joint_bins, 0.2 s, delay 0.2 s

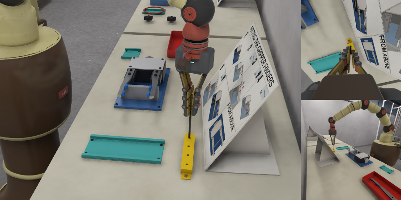R joints 14 40 21 62 -1 57 -99, 742 -175 114, -1 -2 -100, 100 -7 -1, 4. Torso joints 254. Base. Camera 984 -1097 691, -32 80 -50, 93 36 -1

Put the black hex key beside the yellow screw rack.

128 128 128 128 128 127 128 1 128 128 128 128
